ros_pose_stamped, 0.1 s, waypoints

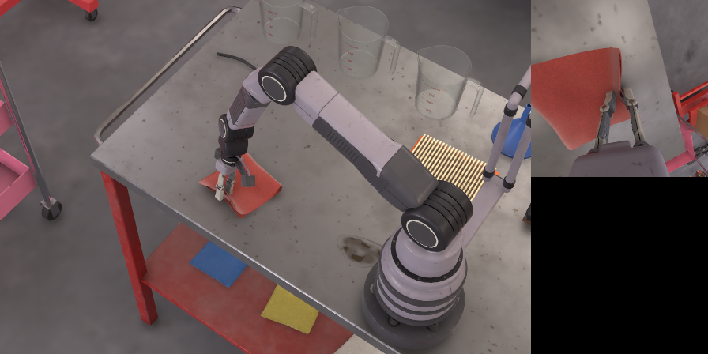R 474 16 24, 4 21 -98, 20 96 22, 14. Camera -248 838 1656, 34 -46 -82, -81 -59 -1
pose: {position: {x: 0.4740, y: 0.0160, z: 0.0239}, orientation: {x: 0.103, y: 0.989, z: 0.108, w: 0.009}}
gripper: {position: 0.0136}

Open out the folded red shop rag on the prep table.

pose: {position: {x: 0.4734, y: 0.0158, z: 0.0208}, orientation: {x: 0.103, y: 0.989, z: 0.109, w: 0.007}}
